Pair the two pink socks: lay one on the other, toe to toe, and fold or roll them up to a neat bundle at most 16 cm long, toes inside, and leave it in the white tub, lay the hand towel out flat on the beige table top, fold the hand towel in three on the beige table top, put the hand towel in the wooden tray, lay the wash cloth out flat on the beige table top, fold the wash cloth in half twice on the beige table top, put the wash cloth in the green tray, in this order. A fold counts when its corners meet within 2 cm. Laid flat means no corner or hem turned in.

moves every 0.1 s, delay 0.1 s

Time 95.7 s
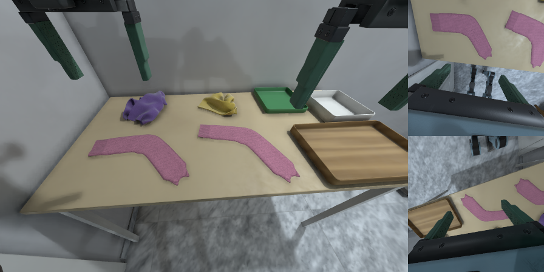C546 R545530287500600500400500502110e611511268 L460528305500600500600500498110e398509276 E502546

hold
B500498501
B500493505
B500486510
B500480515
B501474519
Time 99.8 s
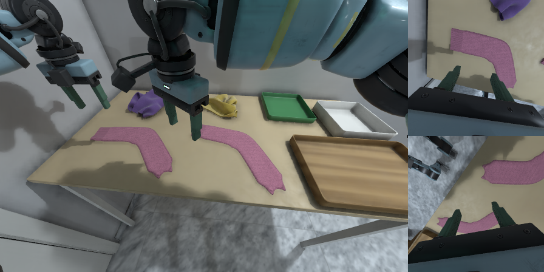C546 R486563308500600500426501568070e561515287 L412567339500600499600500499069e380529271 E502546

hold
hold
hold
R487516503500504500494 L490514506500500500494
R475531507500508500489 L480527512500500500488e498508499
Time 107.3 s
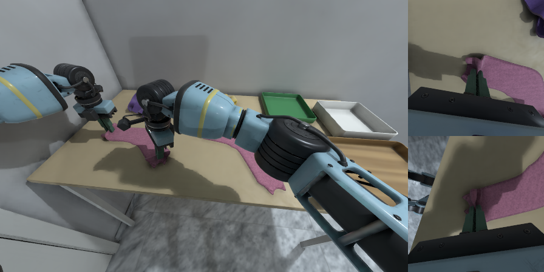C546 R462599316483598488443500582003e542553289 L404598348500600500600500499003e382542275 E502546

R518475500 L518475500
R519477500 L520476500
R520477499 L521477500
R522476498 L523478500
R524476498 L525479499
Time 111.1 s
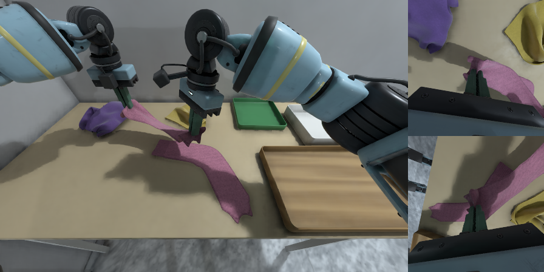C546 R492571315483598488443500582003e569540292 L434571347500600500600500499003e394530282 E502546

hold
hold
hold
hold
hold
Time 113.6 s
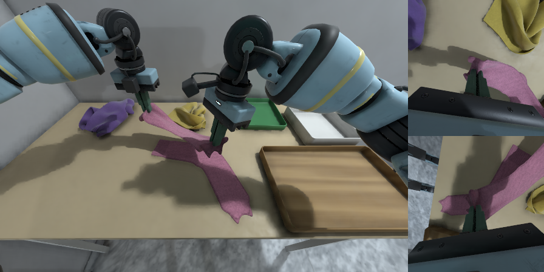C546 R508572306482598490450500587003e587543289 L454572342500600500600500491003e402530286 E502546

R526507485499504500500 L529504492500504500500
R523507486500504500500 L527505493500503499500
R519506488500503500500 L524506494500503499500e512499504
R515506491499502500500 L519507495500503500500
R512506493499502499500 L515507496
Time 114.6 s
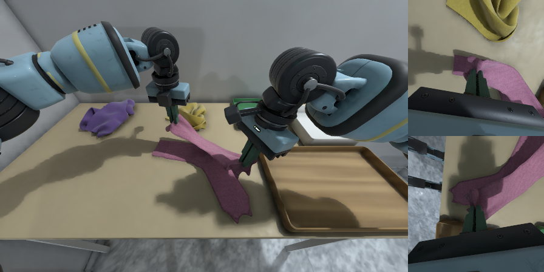C546 R525580296481598491458500591003e606549280 L474580337500600500598500481003e413533291 E502546

R499513498 L498513498
R496512495 L497512495
R493511492 L495512491
R493511490 L493512490
R494512490 L492512491
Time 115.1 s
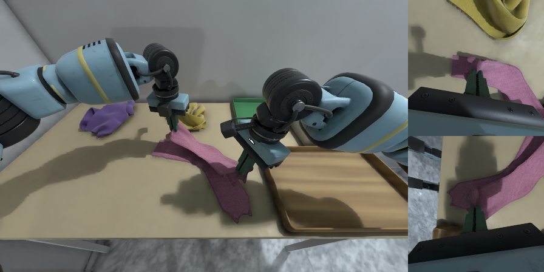C546 R523587294481598491458500591003e606553280 L473587335500600500598500481003e410537290 E502546

R495513492 L493512492
R495513494 L494513493
R495513494 L495515494
R495514495 L496515495
R496514496 L497514496
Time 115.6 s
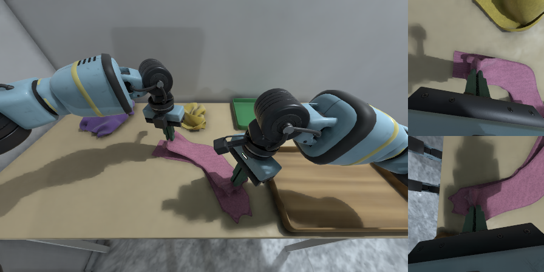C546 R520594290481598491458500591003e605557280 L469595331500600500598500481003e404540289 E502546

R498513497 L498513498
R499512498 L499512499
R499511499e501503500 L500511498
R499510499 L500509498e499501500
R499508499 L499507499
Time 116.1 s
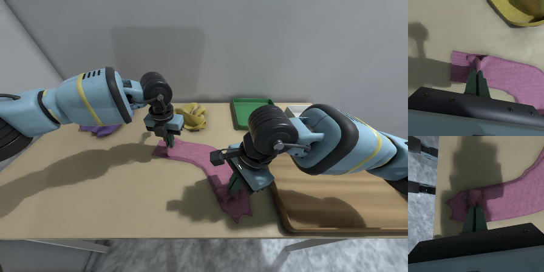C546 R519601288481598491458500591003e604560280 L468601329500600500598500481003e403544288 E502546

R499507499 L499505500
R499506499 L500505499
L500503500
R500501500 L500502501
hold
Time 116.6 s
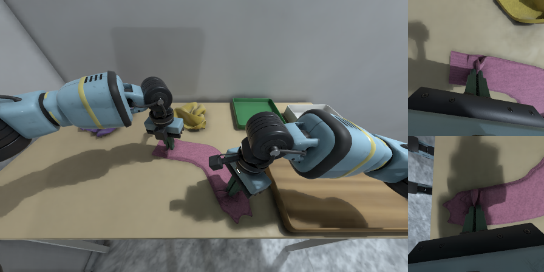C546 R519604288481598491458500591003e604562280 L468604329500600500598500481003e403544288 E502546

hold
R501501498500500500514 L498501500500500500515
R502501496500500500517 L496501501500500500517
R502501496 L495501501
R502501497500500500508 L495501501500500500508
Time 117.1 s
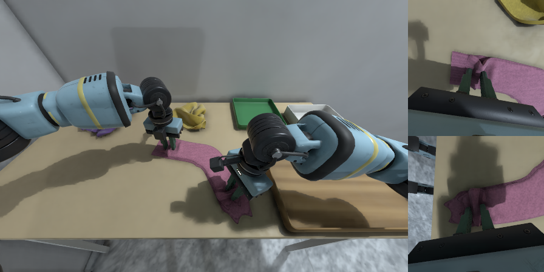C546 R519604286481598491458500591020e605562279 L467604329500600500598500481020e402544288 E502546

R502500496 L495501501
R502500496500500500508 L495501501500500500508
R502500496 L495500501
R502500496500500500508 L495500501500500500508
R502500496 L495500501
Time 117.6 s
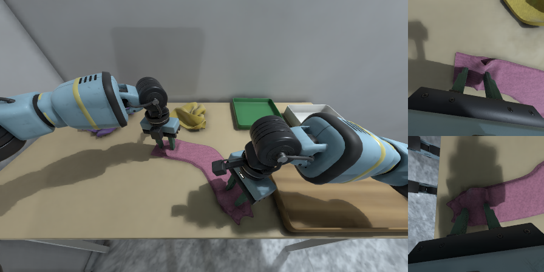C546 R520604284481598491458500591043e606562278 L464604330500600500598500481044e400544287 E502546

R502500496500500500509 L495501501500500500508
R502500495 L495501502
R502500496 L496500502
L497500501
R501500499
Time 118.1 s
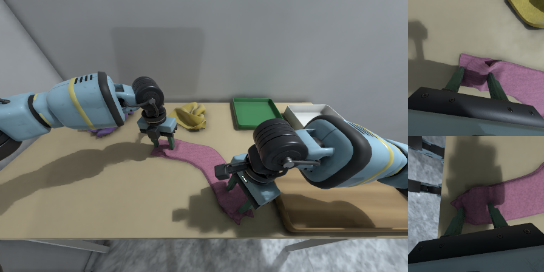C546 R521603282481598492458500591052e607562278 L462604330500600500598500481052e399544286 E502546

R501497499500500498500 L499497500
R501494499501500496503 L499493500500500500504
R502490498503500494500 L498487500
R504486497504500492500 L497482500
R504484496504500491500 L496479501
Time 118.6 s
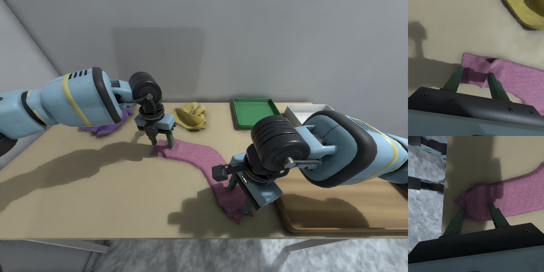C546 R523599281490599495458500591055e604558280 L461599330500600500598500481056e398542286 E502546

R503485496504500492504 L496481501500500500504
R503489498503500494500 L497485501
R502493499502500495500 L498489500
R501496500 L499495500
hold
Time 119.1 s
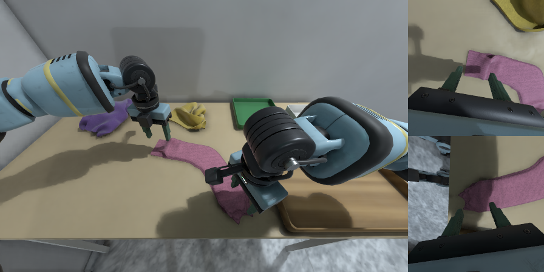C546 R524594280500600500458500591059e600552283 L459592330500600500598500481060e397539285 E502546

hold
hold
R500503499 L498500500
R500505498 L495499500
R499508497501500501500 L491498500
R497510497502500501505 L489497501
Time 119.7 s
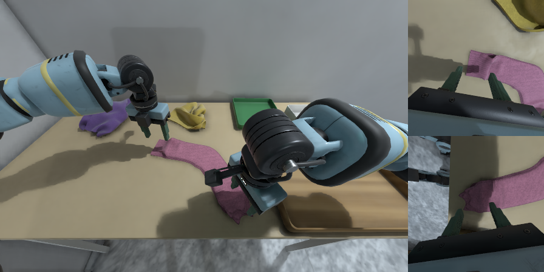C546 R524596279500600501458499591059e600553283 L457591330500600500598500481060e395539284 E502546

R497512498502500501500 L485496501
R497514498502500501500 L482496502500500500503
R499513499 L479495502
R500511500501500500500 L477494502e487494491
R500509499e501501499 L475493503
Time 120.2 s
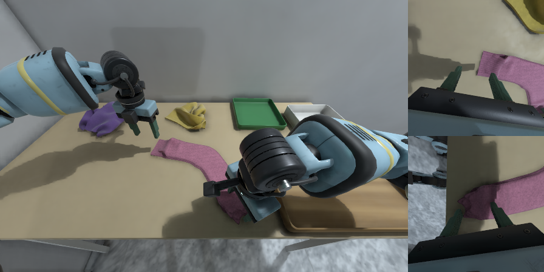C546 R523602279499600504458496591064e600557283 L447588331501600500598499481063e389537280 E502546

R499506499 L474494503500500501504
R499504500 L472493503
R500504500 L471494502500500500500
R500502500 L472493502
R500502500500500500494 L474494502
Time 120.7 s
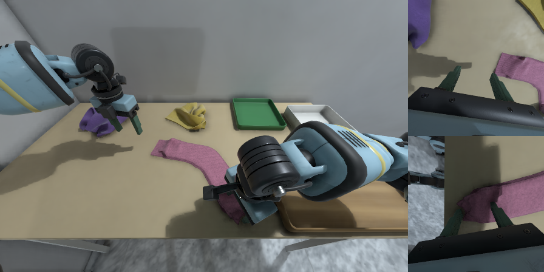C546 R523605279499600504458496591064e600558283 L432585333500600500598500481067e382537274 E502546

R499502502 L477496502
R499502503500500500494 L480497502500500500503
R500502504 L484497502
R500502503500500500494 L487497502
R499502504 L492498501
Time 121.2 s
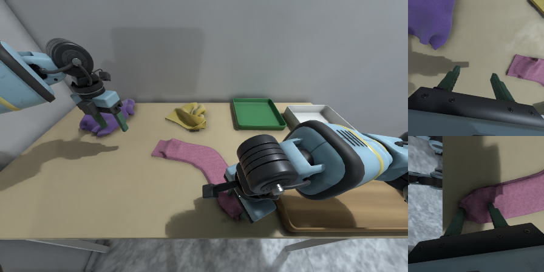C546 R522605280499600504458495591047e600558283 L421583334500600500598500481070e378537271 E502546

R499502504499500500494 L495499500
R499502504
R499502504500500500494
R498502504
R499503503500500500495
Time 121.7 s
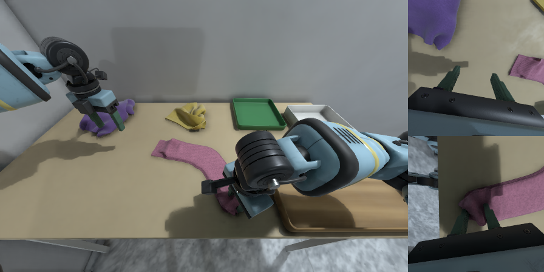C546 R521605282498600504458495591034e599558283 L420583334500600500598500481070e377537270 E502546

R499503503
R499503503499500500493
R499502504
R499502503499500499495
R499503503
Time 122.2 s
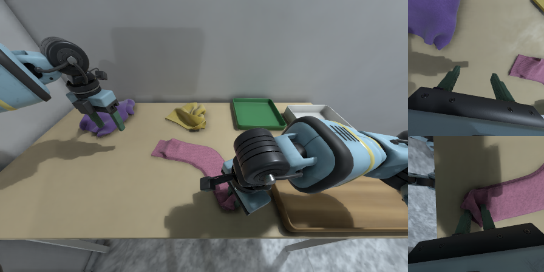C546 R521605283498600504458495591018e599558283 L420583334500600500598500481070e377537270 E502546

R499503503500500500493
R499503504
R499504503500500500496
R498503503
R499503503
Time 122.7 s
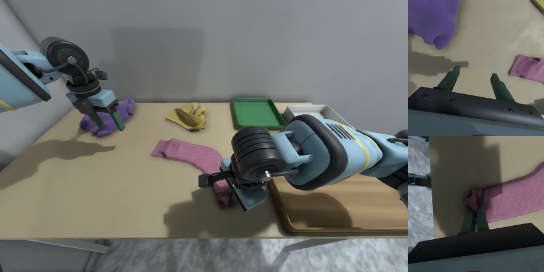C546 R520605285498600505458495591007e598558284 L420583334500600500598500481070e377537270 E502546

R499503503
hold
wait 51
R500502500
R500501500499499499500
R499498502499498499500
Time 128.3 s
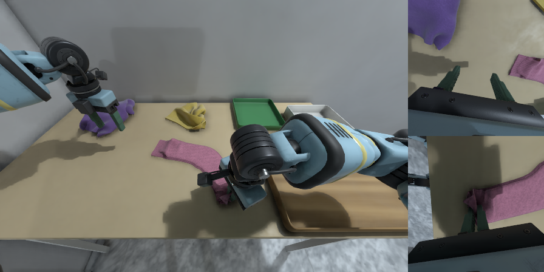C546 R519605285498600504458495591007e597558284 L420583334500600500598500481070e377537270 E502546

R498495503499498499500
R497491503499497499500
R497488504498496498500
R496485505498495498500
R494483506498495498500
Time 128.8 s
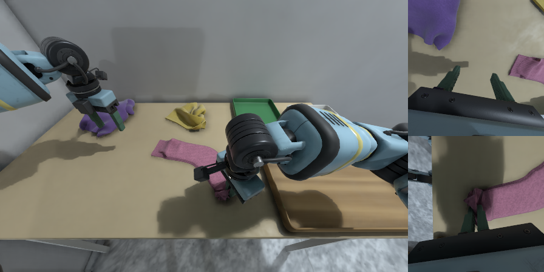C546 R518599287501600501452499588007e594555286 L420583334500600500598500481070e377537270 E502546

R491482507497494497500e486480508
R488481509497493497500e483472508
R487480511497493497500
R487480513497493497500e481477505
R487483514497493497500e480475504
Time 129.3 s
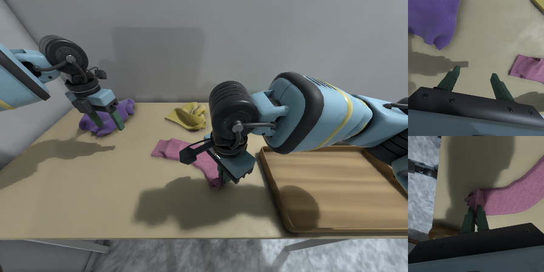C546 R512590292506600497442506581007e587545289 L420582333500600500598500481070e377536270 E502546

R486484515497493497500 L500500500
R484487515497493497500e477481503
R483489516498493497500e476479502
R483490518498493497500
R484492517497493498500e475489500
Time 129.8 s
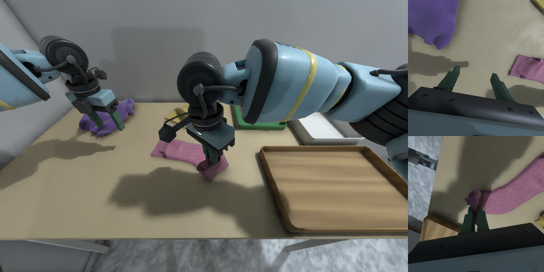C546 R503581301514599492432515572007e571531291 L420582333500600500598500481070e377536270 E502546

R490495511
R497499503500499499500
hold
hold
hold
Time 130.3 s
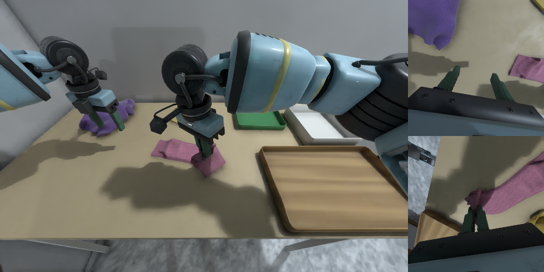C546 R501580304515598491430517569007e567530291 L420583333500600500598500481070e377537270 E502546

hold
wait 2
R492501508500497501500
R485501516500494501500
R482503518499493501500
R483505517499493501500
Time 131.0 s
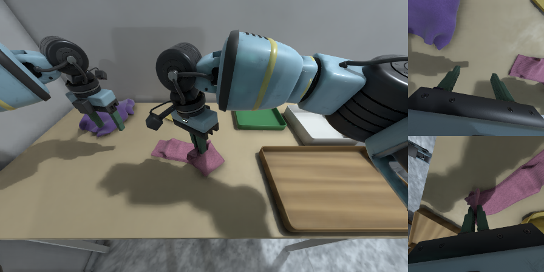C546 R496581308515599492426517565007e563531291 L420583333500600500598500481070e377537270 E502546

R483507517500493501500
R484509516501493501500
R485512514500493501500
R486514513500493501500
R488517512500493501500
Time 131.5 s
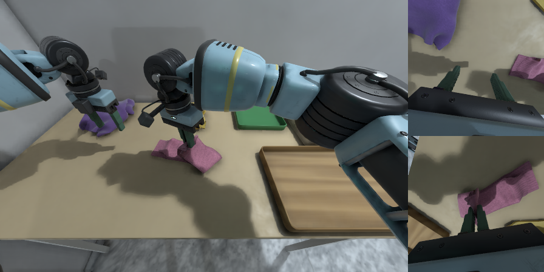C546 R487587318514599493417516553007e550535291 L420583333500600500598500481070e377537270 E502546

R489518511500493501500
R490517509500493501500
R493515507501493501500
R495514505500493501500
R496513503500493501500
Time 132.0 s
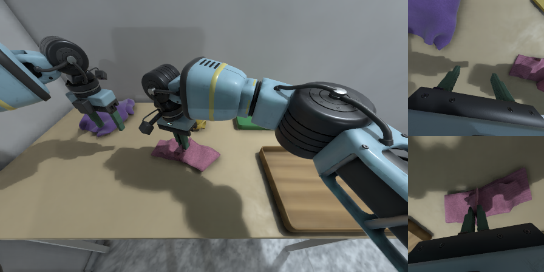C546 R482595322513599494411515543007e544539290 L420583334500600500598500481070e377537270 E502546

R497510503
R498508502
R498506501
R499504501
R500502501
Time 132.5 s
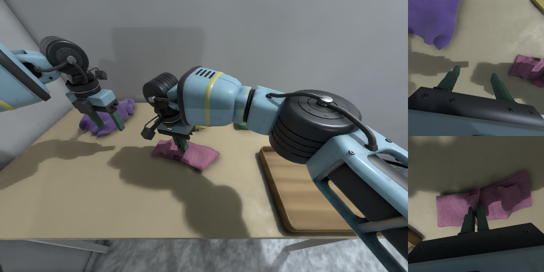C546 R481600323513599495409514539007e542542290 L420583333500600500598500481070e377537270 E502546

hold
hold
R498499501500500500511
R497499502500500500522
R496499502
R496499502500499500513
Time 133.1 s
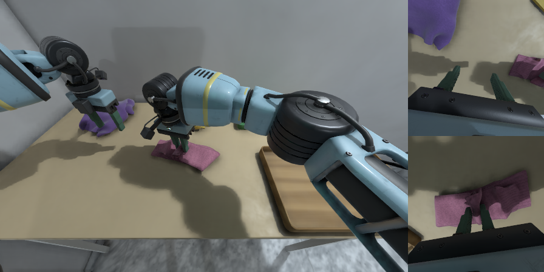C546 R480600324513599495409514539027e541543290 L420583333500600500598500481070e377537270 E502546

R496499502
R496499501
hold
Re500507500
R500500501500500500511e501512500
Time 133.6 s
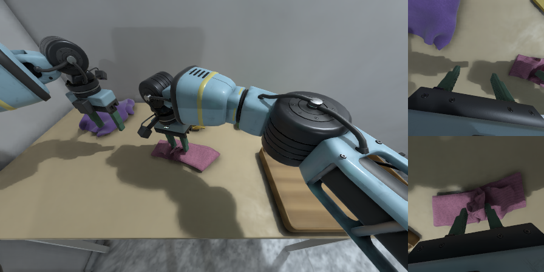C546 R478599324513599495409514538040e538544289 L420583334500600500598500481070e377537270 E502546

R499500501
R498500501
R497498501
R498496501501500501500
R499492501501500503500
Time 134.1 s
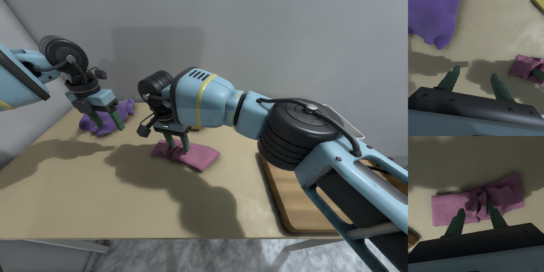C546 R478599325513599495409514538051e537545289 L420582333500600500598500481070e377536270 E502546

R499487501502500505507
R500482501503500506500
R500479501503500507500
R503479500502501506500
R506481499501500504500
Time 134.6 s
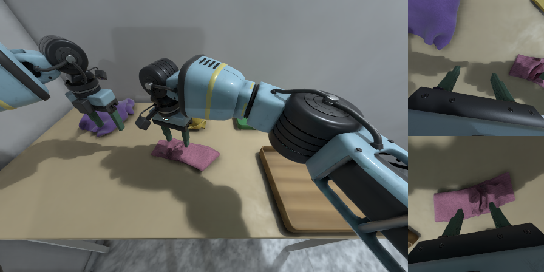C546 R477589325503600500408503539058e545541291 L420582333500600500598500481070e377536270 E502546

R513484496
R523486492
R534488489
R542490486
R546492484
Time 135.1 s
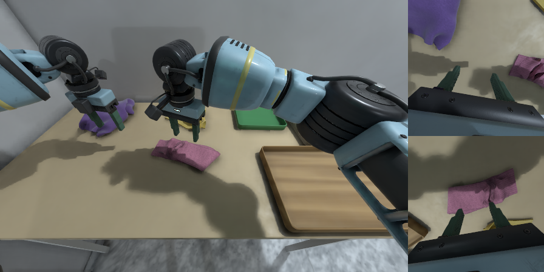C546 R487582322500600500408500538058e558538292 L420582333500600500598500481070e377536270 E502546

R547493483500500500506
R545494483
R543495485499501500509
R540495488499502500500e538497489
R538496489499503499508
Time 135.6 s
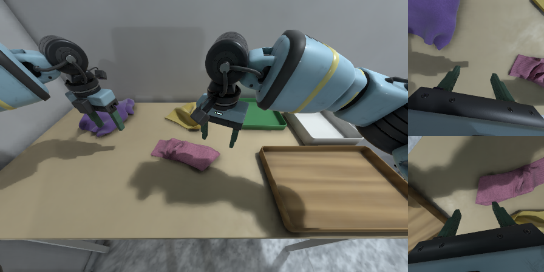C546 R512578314499600501408499539073e584538289 L420582333500600500598500481070e377536270 E502546

R537496489499504499500
R537497489499505500508
R536497489499506500500
R536497488500506500506
R533498489500506500500
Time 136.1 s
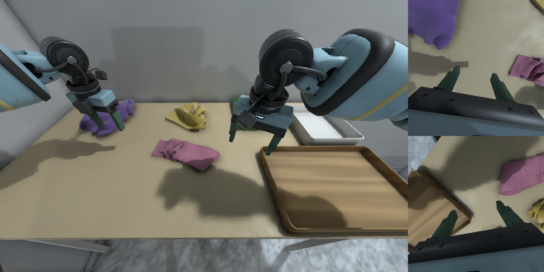C546 R534576307500600500412500547095e607538279 L420583334500600500598500481070e377537270 E502546

R529500491499507499504
R524501494499506499500e518498486
R519500495500504500500
R513499497500503500500
R508500499500502500500
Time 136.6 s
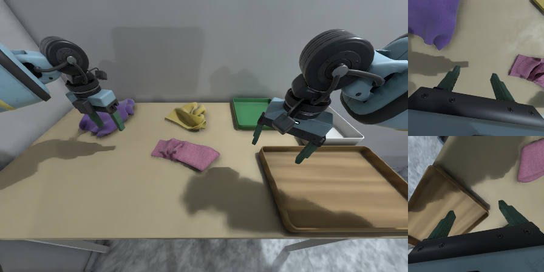C546 R548576303500600500417499556099e617538272 L420583333500600500598500481070e377537270 E502546

R504501500
hold
hold
L504501500
L509502499
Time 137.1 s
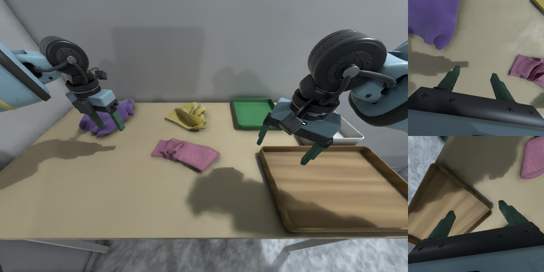C546 R549576303500600500418500557099e618539271 L420583334500600500598500481070e377537270 E502546

L516502499
L523502499500500499494
L532504497499500498500
L537506496499500498496
L538509497500500498500e515500513
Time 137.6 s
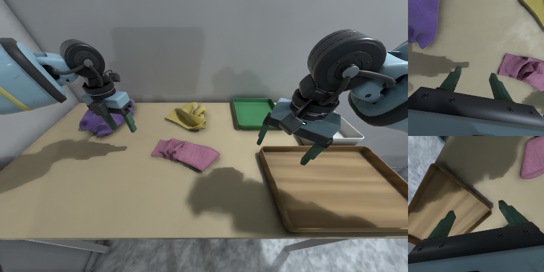C546 R549576303500600500418500557099e618539271 L433584333502600499598498481060e381537274 E502546

Re500499500 L537512497500500498495
L534514497
R500498500500501500500 L531514497500500499497
L526519496
L521519497500500499500
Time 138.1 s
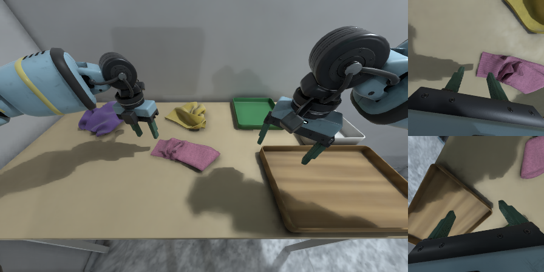C546 R549575303500600500418500558099e618537271 L452591331504600499598496481052e390537281 E502546

L516521498
L510521499
L505519499
L501514499
L500509500
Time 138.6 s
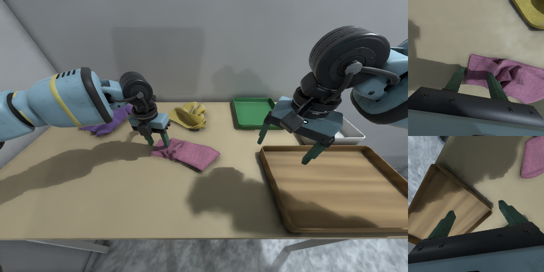C546 R549575303500600500418500558099e618537271 L458602330505600499598495481052e394543284 E502546

L500506501
L500504500
L500503500
hold
L500503500500500500495
L501504500
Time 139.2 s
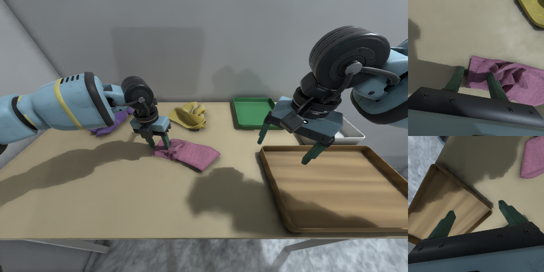C546 R549575303500600500418500558099e618537271 L458604330505600499598495481052e394544284 E502546

L502504500500500501494
L503504499
L502504499500500501495
L503504499
L503504499499500501495
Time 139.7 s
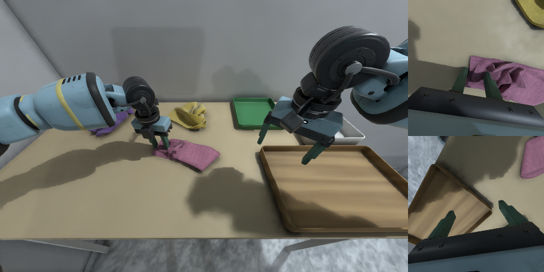C546 R549575303500600500418500558099e618537271 L459604330506600499598494481036e394544284 E502546

L503504499
L502504499500500501495
L503504499
L502504499500500501495
L502504498
